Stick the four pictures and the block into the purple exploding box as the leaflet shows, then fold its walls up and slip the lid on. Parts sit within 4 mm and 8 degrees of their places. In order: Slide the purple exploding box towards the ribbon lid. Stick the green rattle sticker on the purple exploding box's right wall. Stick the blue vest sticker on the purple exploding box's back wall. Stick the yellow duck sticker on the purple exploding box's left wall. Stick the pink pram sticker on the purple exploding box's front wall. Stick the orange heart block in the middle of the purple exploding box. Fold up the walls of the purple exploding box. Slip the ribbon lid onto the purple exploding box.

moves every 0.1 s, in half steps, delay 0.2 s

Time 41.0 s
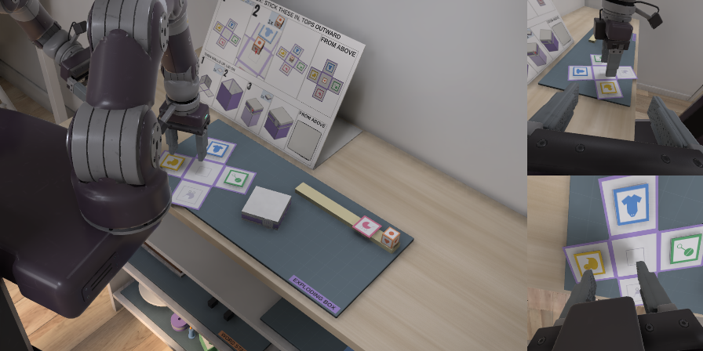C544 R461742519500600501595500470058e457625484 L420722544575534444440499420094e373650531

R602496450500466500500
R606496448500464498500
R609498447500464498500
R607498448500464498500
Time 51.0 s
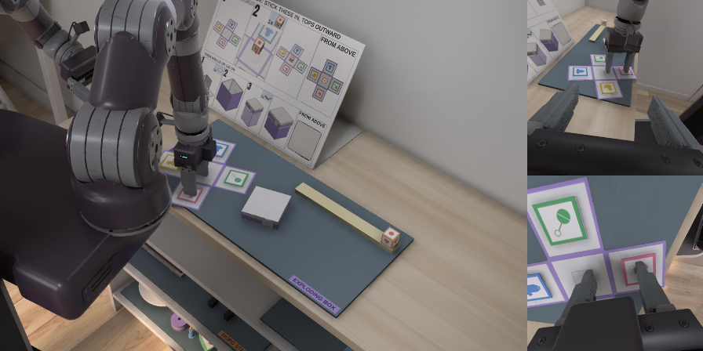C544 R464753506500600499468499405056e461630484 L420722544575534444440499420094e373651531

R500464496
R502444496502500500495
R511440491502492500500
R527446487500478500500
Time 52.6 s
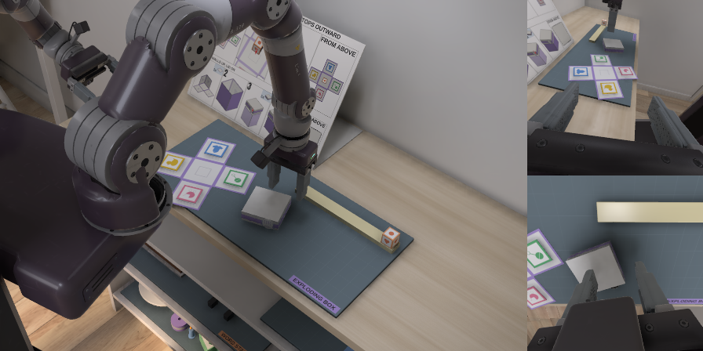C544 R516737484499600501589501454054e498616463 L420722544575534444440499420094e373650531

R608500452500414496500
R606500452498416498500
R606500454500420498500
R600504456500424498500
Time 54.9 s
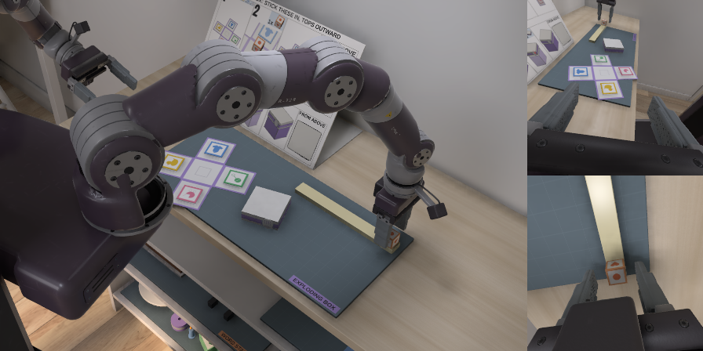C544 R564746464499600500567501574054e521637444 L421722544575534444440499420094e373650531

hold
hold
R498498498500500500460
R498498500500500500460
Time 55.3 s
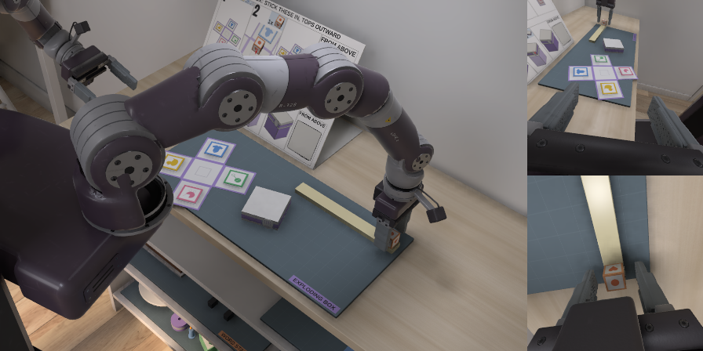C544 R564749464500600500567500574054e522640444 L421722543575534444440499420094e373650531

R498498500500500500467
hold
R498496498
R498486498
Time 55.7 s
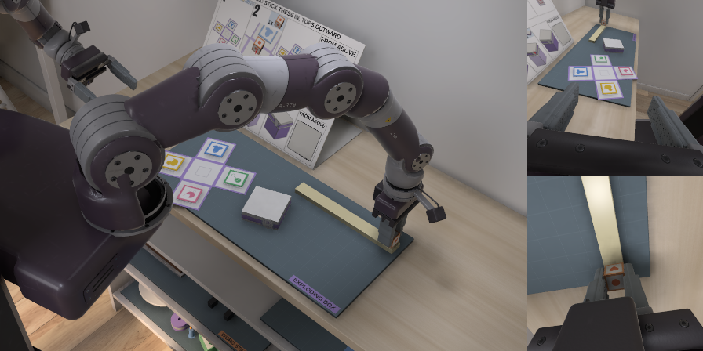C544 R564749464499600500567501574025e522640444 L421722543575534444440499420094e373650531

R496472498
R484458506500498500500
R467452513500496500500
R438464528500494500500
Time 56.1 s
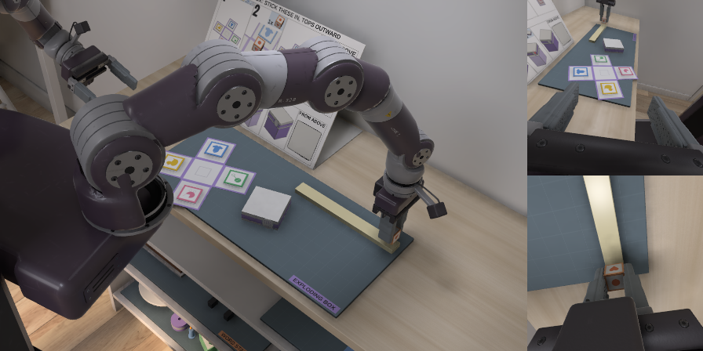C544 R564745464500600500567500574025e521637444 L421722543575534444440499420094e373650531

R412480545500490500500
R397490556500488500500
R391498561500486502500
R389500561500486502500
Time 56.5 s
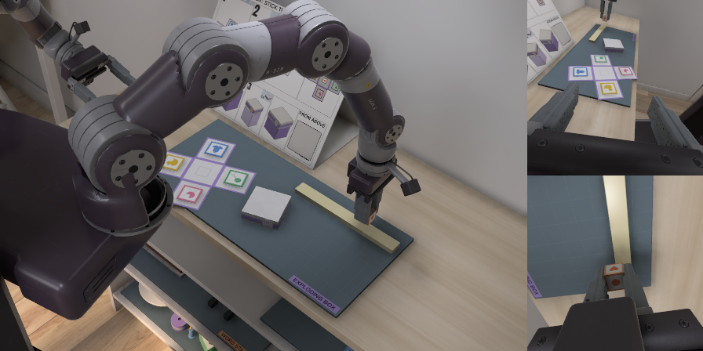C544 R549739472501600500563499578025e515625449 L421722543575534444440499420094e373650531

R389498559500486502500
R391498557500486502500
R389500557500486502500
R389500557502488502500
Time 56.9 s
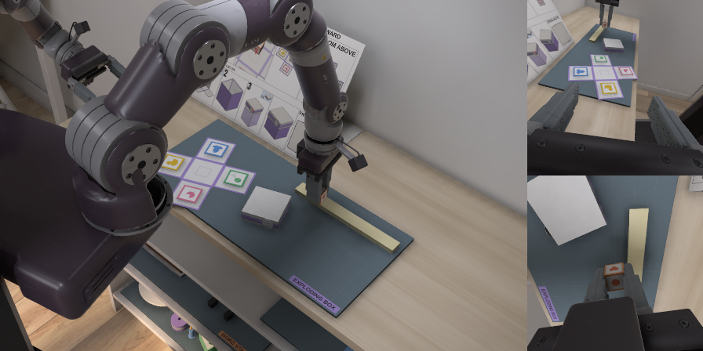C544 R526738486501600499554500584025e503620461 L420722544575534444440499420094e373650531

R391502555502488502500
R389498557500486502500
R387496557500486502500
R387498561502486502500
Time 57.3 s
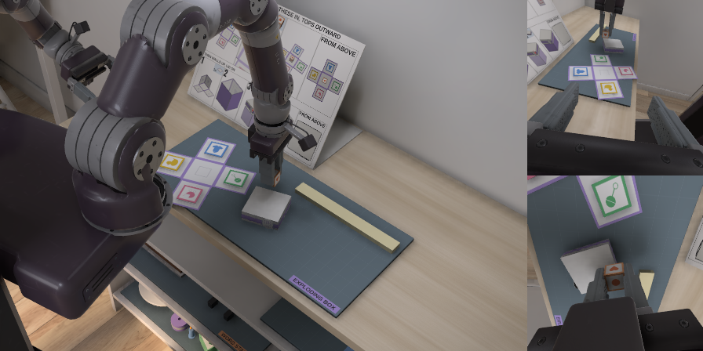C544 R502739498501600500546500589025e488618471 L420722544575534444440499420094e373650531

R389500561502486502500
R401506554500488502500
R414516546500490502500
R443536530502492504500
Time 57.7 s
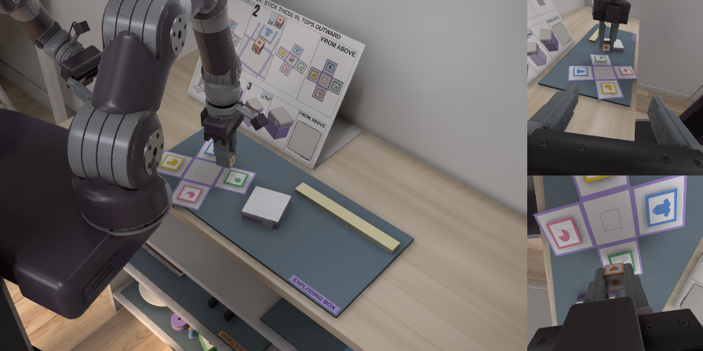C544 R478739512501600500537500593025e471619480 L420722544575534444440499420094e373650531

R471550515
R490542505
R498528500
R500512498
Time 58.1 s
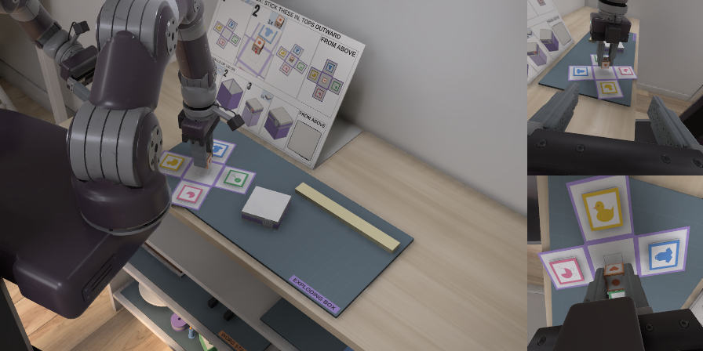C544 R468747518500600500532501595025e463627484 L420722544575534444440499420094e373650531

hold
R500498498
hold
hold
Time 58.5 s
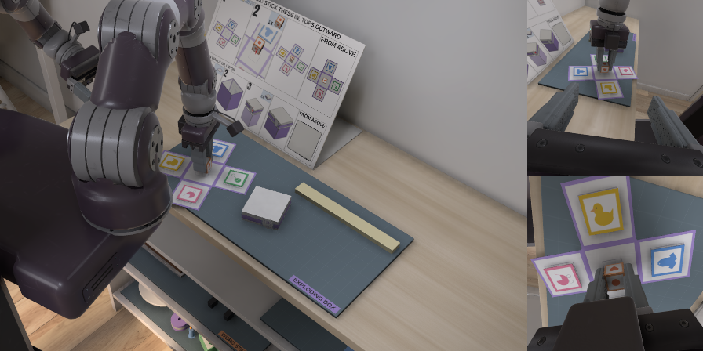C544 R468750518500600500532500595025e463630485 L420722544575534444440499420094e373650531

hold
hold
R504498498
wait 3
R497504494
R495508492
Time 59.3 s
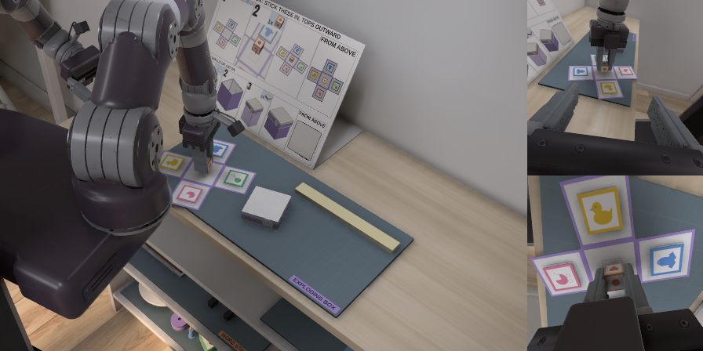C544 R468750518500600500532500595025e463630485 L420722544575534444440499420094e373650531

R495510494500498500500
R500508496
R502504498
hold
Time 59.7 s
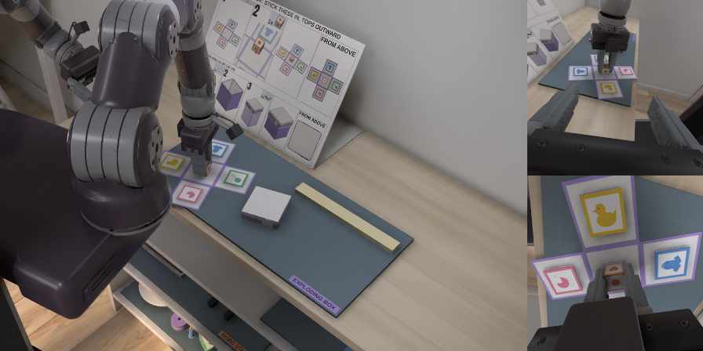C544 R467751517500600500532500595025e462632485 L420722544575534444440499420094e373650531

hold
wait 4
R502504498500500500540
R502504498500500500540
R502504498500500500540
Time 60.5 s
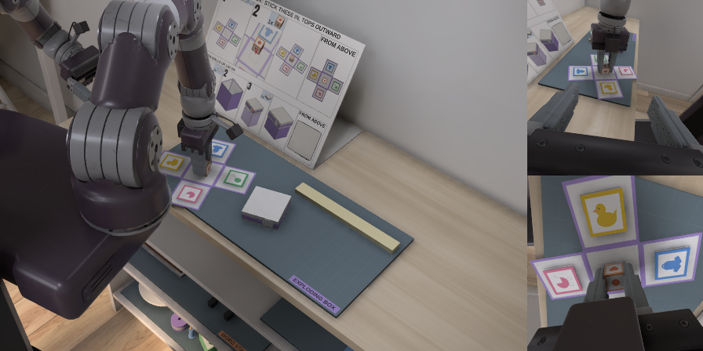C544 R467751517500600500532500595025e463632485 L420722544575534444440499420094e373650531

R500498498500500500530
hold
hold
R502494498
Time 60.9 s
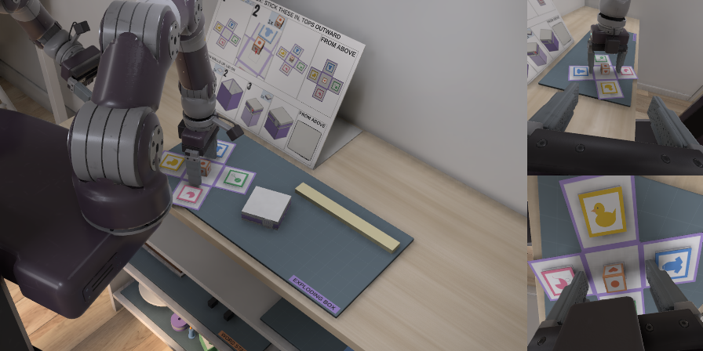C544 R467752517500600499532501595088e463633485 L420722544575534444440499420094e373650531

R502484498
R504470496
R507456493
R521454490
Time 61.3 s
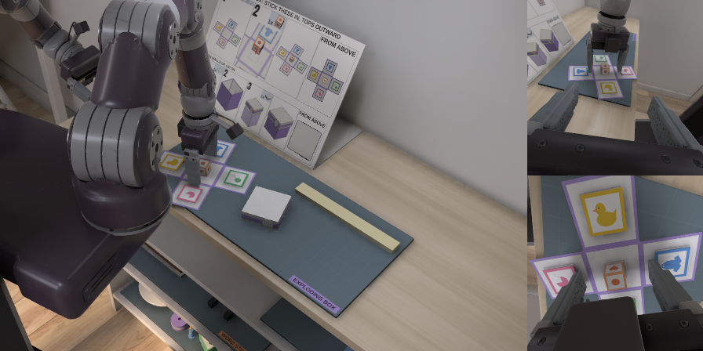C544 R467751517500600500532501595088e463631485 L420722544575534444440499420094e373650531

R541460486
R562474480
R580490474
R578506472
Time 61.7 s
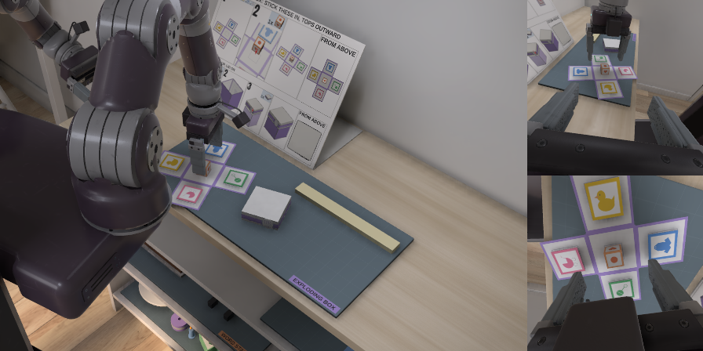C544 R472742515500600500532500595088e466623483 L420722544575534444440499420094e373650531

R560520478
R535524487
R515520493
R504512498
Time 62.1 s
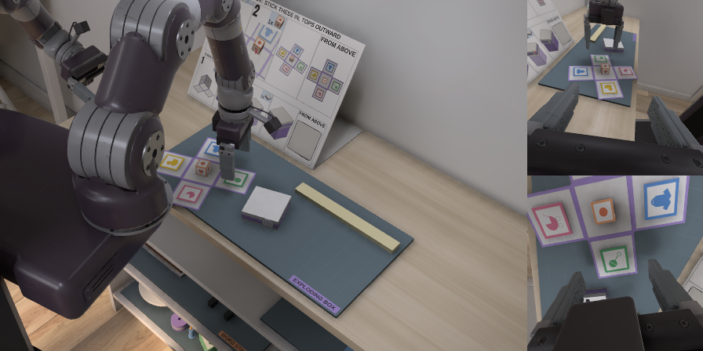C544 R487743510499600500532501595088e476624480 L420722544575534444440499420094e373650531

R500506498
hold
hold
R500508498
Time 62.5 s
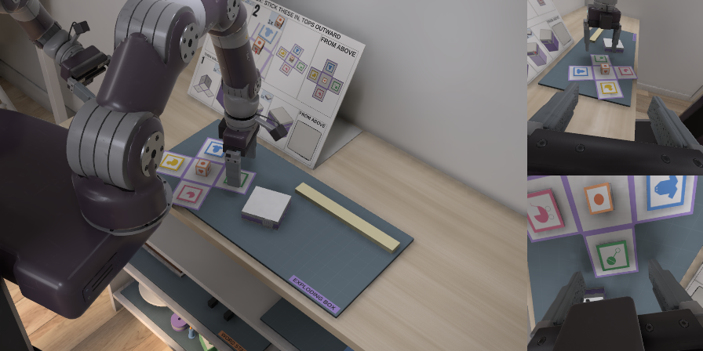C544 R489746510499600499532501595088e478627480 L420722544575534444440499420094e373650531

R498522496
R498532496502502500500
R500534498
R500524498
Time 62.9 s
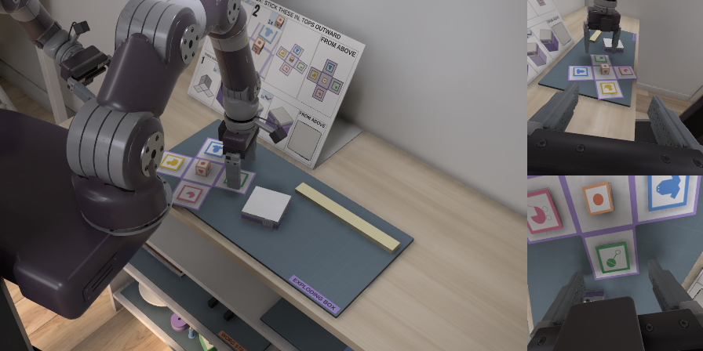C544 R489748510500600499532501595088e478629480 L420722544575534444440499420094e373650531

R500512498
R500504498
hold
hold
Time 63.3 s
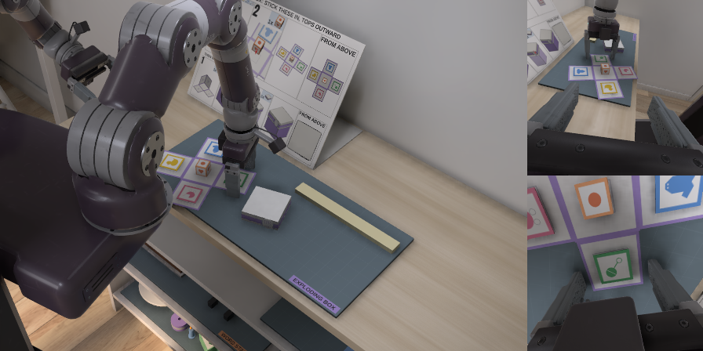C544 R489754510500600500533500595087e478634481 L420722544575534444440499420094e373650531

hold
R500500498500500500472
R500498498
hold
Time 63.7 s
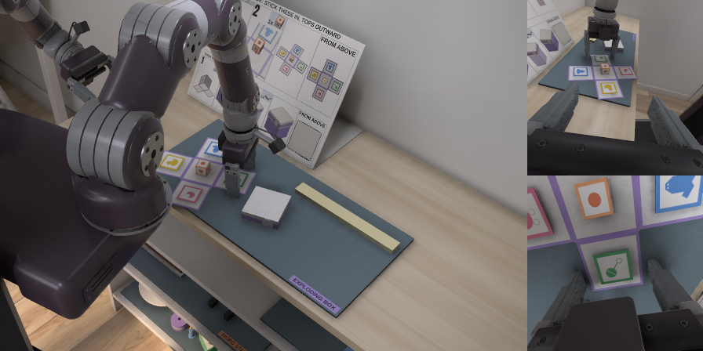C544 R489754510500600500533500595083e478634481 L420722544575534444440499420094e373650531

hold
hold
R498494498500500504500
R498490498503500508500
R496484498506502518500
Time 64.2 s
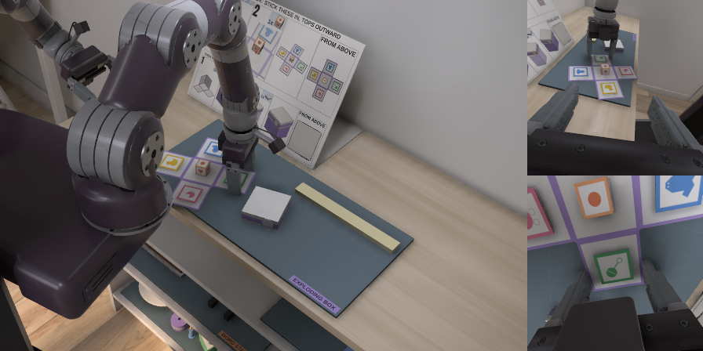C544 R489754510500600500532500595072e478634481 L420722544575534444440499420094e373650531

R491480495509506527500 L502500496
R483482492514514537500 L513510493
R477486490518522540500 L529526489
R474492484520530538500 L548546481
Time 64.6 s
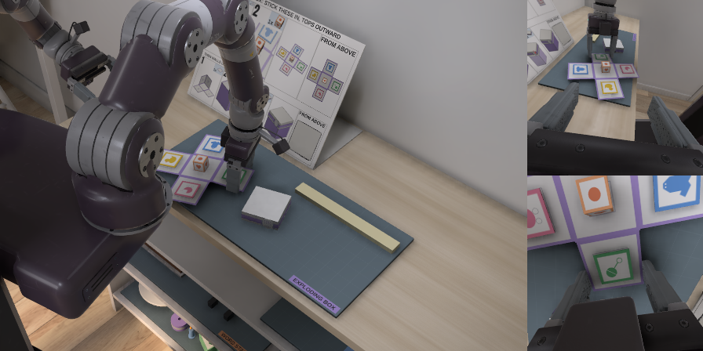C544 R488751510488599504534501594072e482632479 L420722544575534444440499420094e373650531

R474498480517536533500 L566562474
R480502484512528521500 L577568467
R489504491509516511500 L580566458502498500500
L578558452
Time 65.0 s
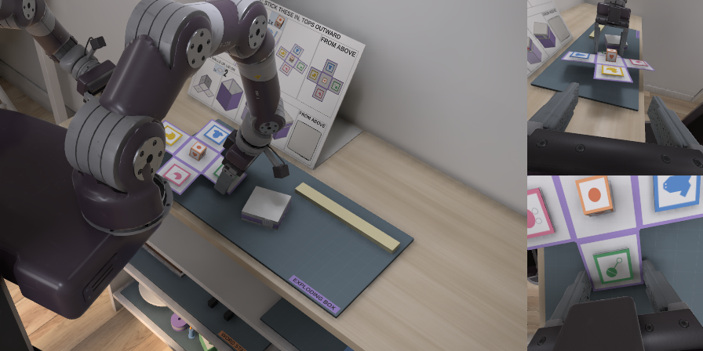C544 R483750507465591522554500584072e488633471 L430732540575534443440499420094e379659529

L575546449
R500500498500500502500 L571536449
L564528450
R498498496 L554518455
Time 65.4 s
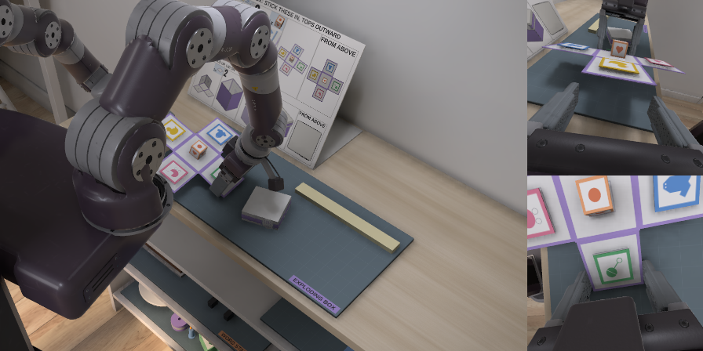C544 R481751506463589528560500580072e489635468 L448745530575534443440500420094e390670524

R498498496500500498500 L545510464
R498502498493500493500 L530506475
R496504498489500485500 L517502486
R496506498488500483500 L508498495
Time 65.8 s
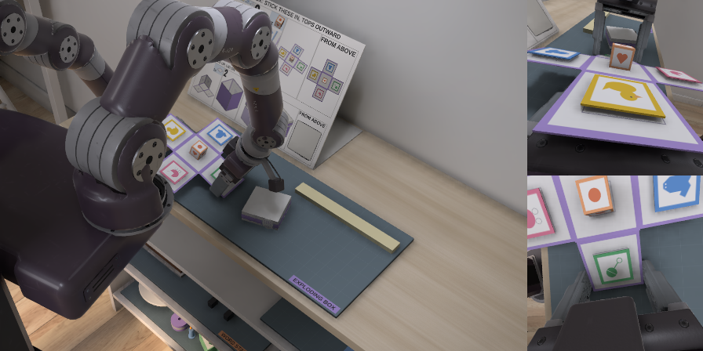C544 R481751506463588528560500580072e489635468 L460749521575534444440500420094e398673519

R496504500491500485500
R498502498493500491500
hold
hold
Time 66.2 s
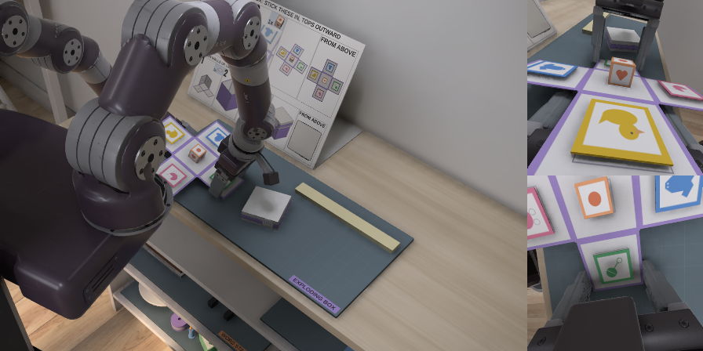C544 R481752506472594521560500580072e485633472 L462750519575534444440500420094e400673518

hold
R498498498
R498498498500500500514
hold
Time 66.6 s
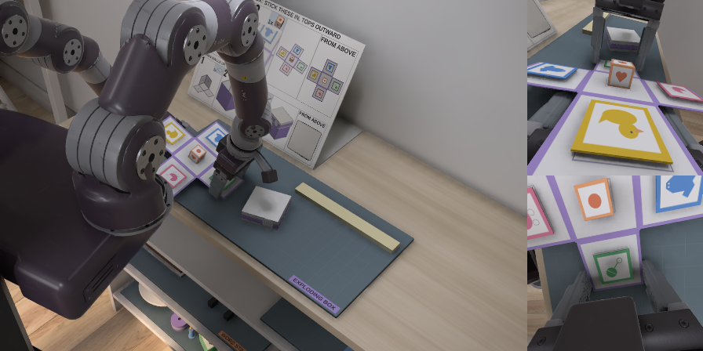C544 R481752506474595519560500580072e484633473 L463750519575534444440500420094e400673518

hold
hold
R500496498
R502486496
R504478496
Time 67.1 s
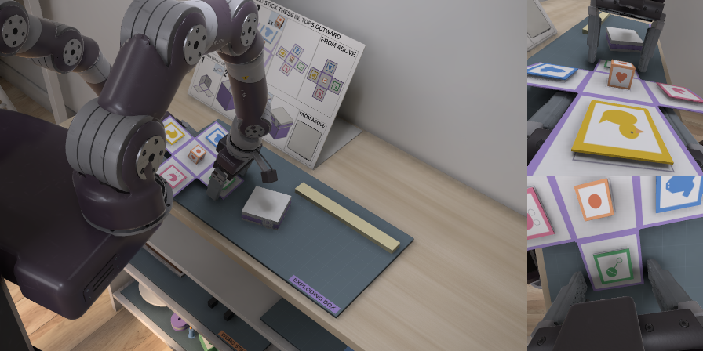C544 R481752506474595519560500580086e484633473 L462750519575534444440500420094e400673518

R504482496
hold
hold
hold
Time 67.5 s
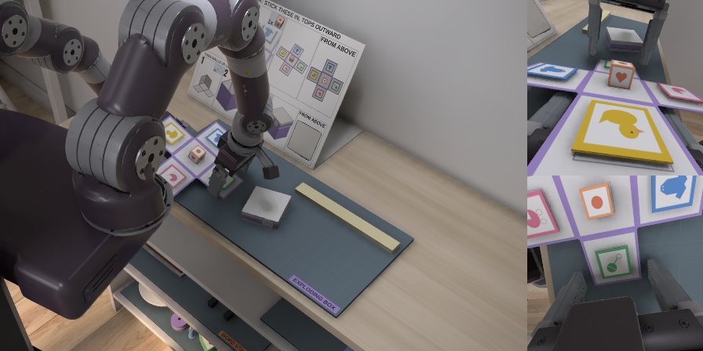C544 R482749505474595519560500580086e484630472 L462750519575534444440500420094e400673518

hold
R498498498
R496498498
hold
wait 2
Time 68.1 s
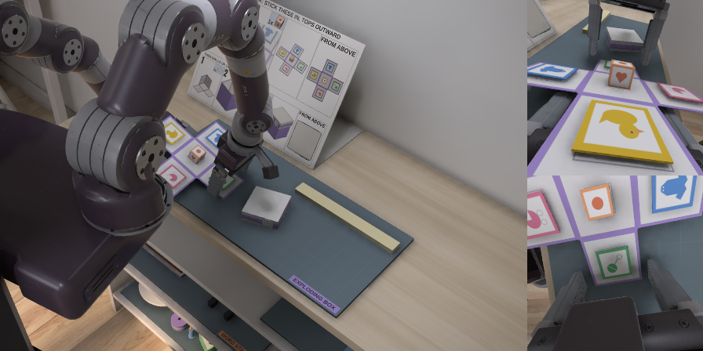C544 R481749505474595519560500580086e484630472 L462750519575534444440500420094e400673518

R477488512502500502460e489494511
R455476528502500502460e472484519
R438468542502500502466e458478524 Le500504500
R432468547502500504500 L498500496
R445480537502500504500
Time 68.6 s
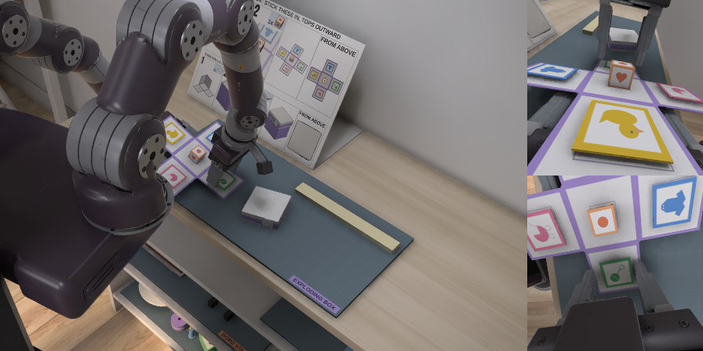C544 R477747509473594520560500580046e481628474 L463750519575534444440500420094e400673518

R466496523
R483508512
R492516503 L504498498
R498522498500500500500 L506498495
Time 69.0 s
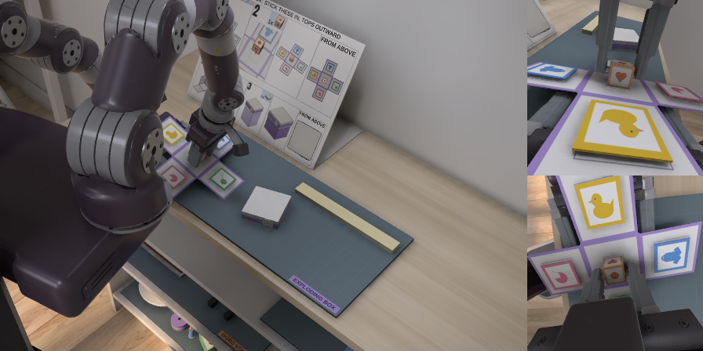C544 R465743517472594521560500580035e473625478 L462750519575534444440500420094e400673518

R500522498498500496500 L507498493
R498524498493500491500 L511498491
R496524498488500483500 L515496489
R496524498484500475500 L515496489
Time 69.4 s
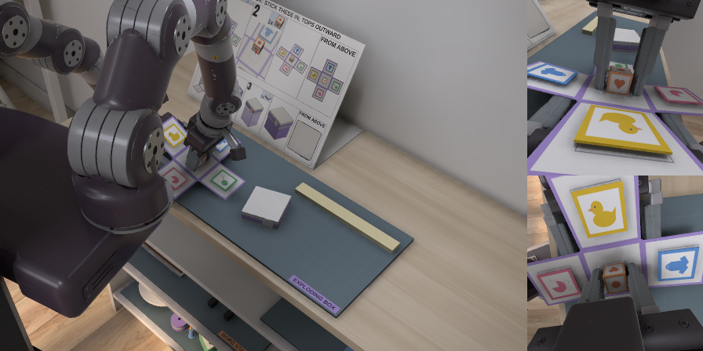C544 R465748518472594520560501580035e472629479 L464750519575535444440500420094e401673517

R496520498479500472500 L511496489
R496518498481500474500 L507498491
R498514498484500475500 L505498493
R500508498490500483500 L503498494
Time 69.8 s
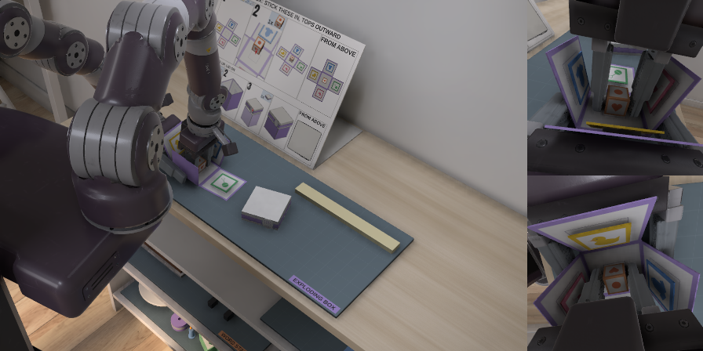C544 R464752518488599508560501580035e466631487 L466750517575534444440500420094e403673516

hold
hold
hold
hold
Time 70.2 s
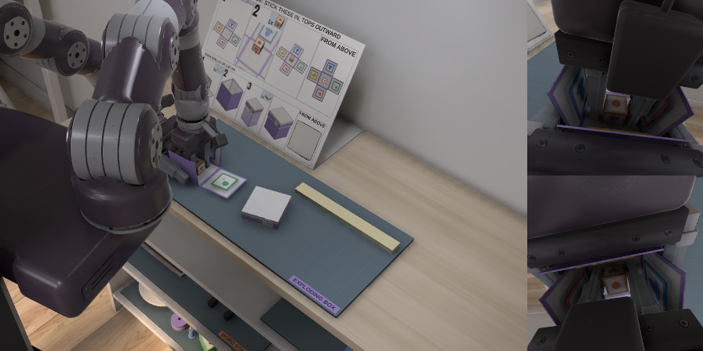C544 R464754518500600500560500580035e461632490 L467750516575534444440500420094e403673516

R500504498500500500500
L504498496
L509498491
L513498487
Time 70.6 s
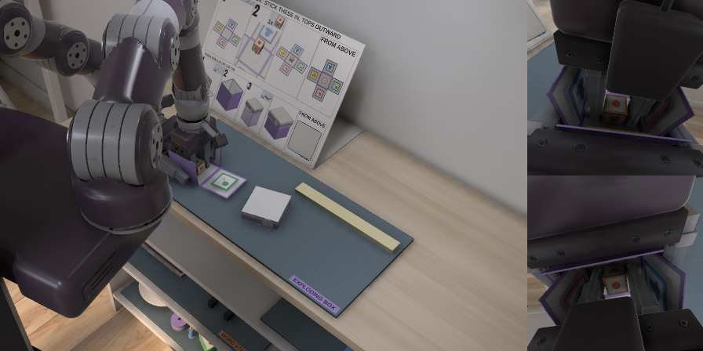C544 R464754518500600500560500580035e461633490 L467750516575534444440500420094e403673516

L515498487
L513498489
hold
R500498498
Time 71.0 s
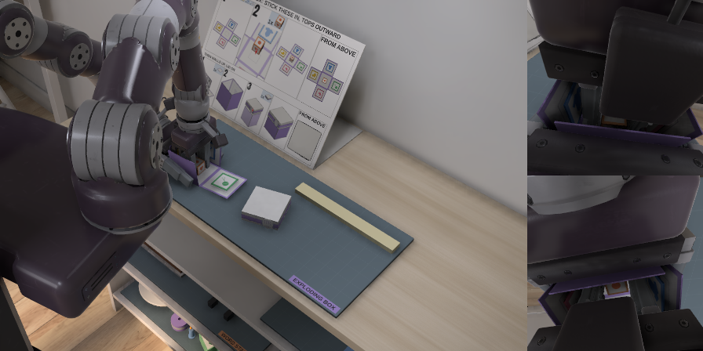C544 R464754518500600500560500580035e461633490 L470750513575534444440500420094e405673515

R500488498
R502466498
R502438496
R502422498
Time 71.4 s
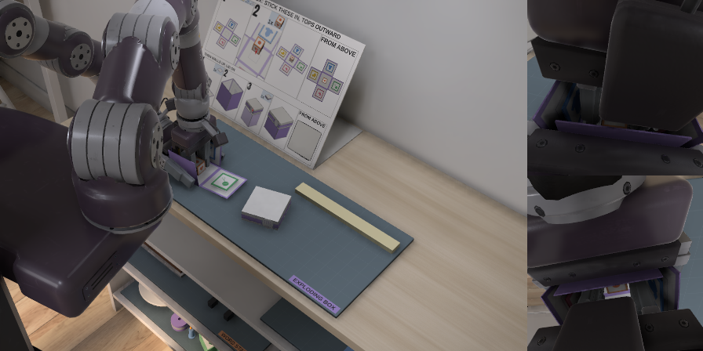C544 R464752518500600500560500580035e461632490 L471750513575534444440500420094e406673514

R500420498
R498430498
R500448498
R500470498
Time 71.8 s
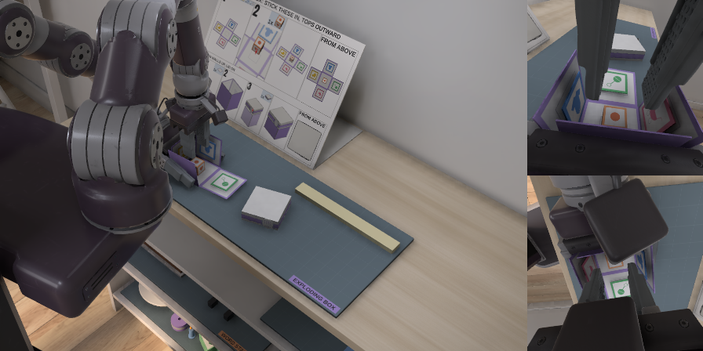C544 R464736518500600501560499580035e461618487 L471750513575534444440500420094e406672514

R500486500
hold
hold
hold
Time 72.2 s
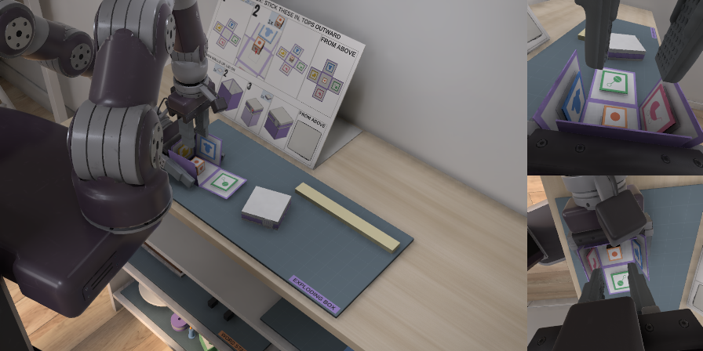C544 R465731518500600500560500580035e460612485 L471750513575534444440500420094e406672514

R513498487500498500540 L500498498500500500490
R528498475500494500540 L500498498500500500490
R552496459500490500540 L500498496500500500490
R573496445500486500529 L500498496500500500490
R584498434500484500500 L500498498500500500490
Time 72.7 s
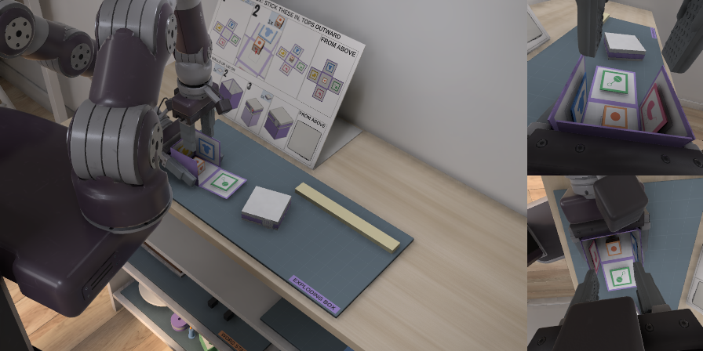C544 R467731515500600500558500581065e462611484 L471750513575534444440500420084e406673514

R589502425500482498500 L500498498500500500490
R589502423500482498500 L500498498500500500490
R587502425498482498500
R574514437498486498500
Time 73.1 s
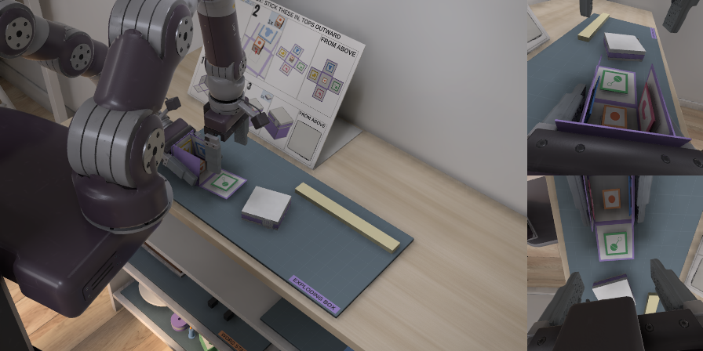C544 R485731502500600501548500588094e476608478 L471750513575534444440500420077e406673514

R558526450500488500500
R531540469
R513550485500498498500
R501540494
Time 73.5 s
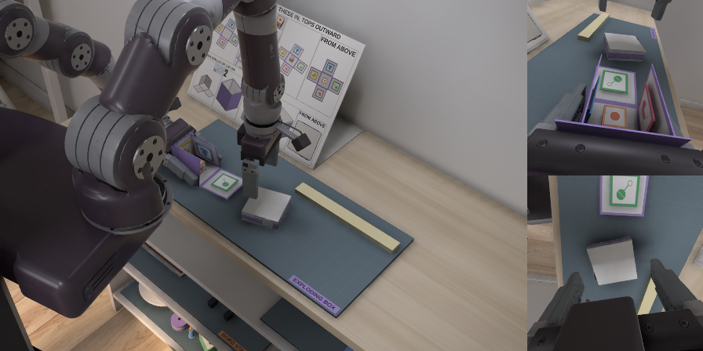C544 R501734488499600500538500593094e490610471 L471750513575534444440499420077e406673514

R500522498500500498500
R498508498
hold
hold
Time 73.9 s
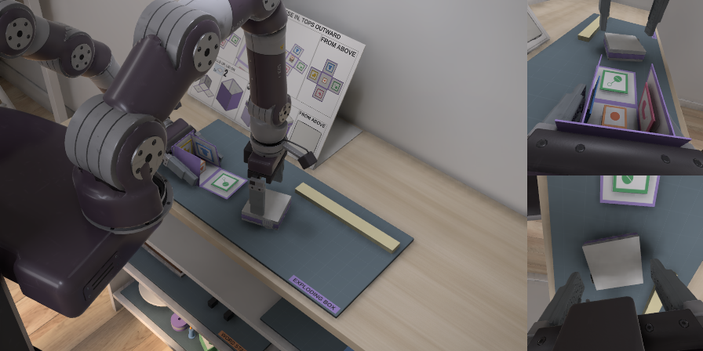C544 R503743487500600500537500593094e493617473 L471750513575534444440499420077e406673514

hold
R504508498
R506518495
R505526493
